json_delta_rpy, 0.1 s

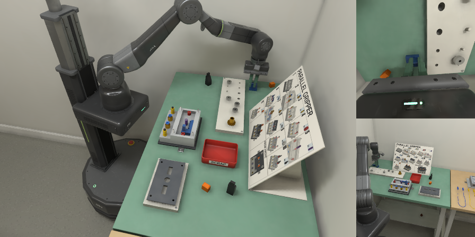R 637 373 33, 0 0 -100, -97 -25 0, 11. Base. Camera 773 -735 774, -33 65 -68, 89 45 -1

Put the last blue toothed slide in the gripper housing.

{"arm": {"position": {"x": 0.5, "y": -0.3, "z": 6.5}, "grip": 0.00}}
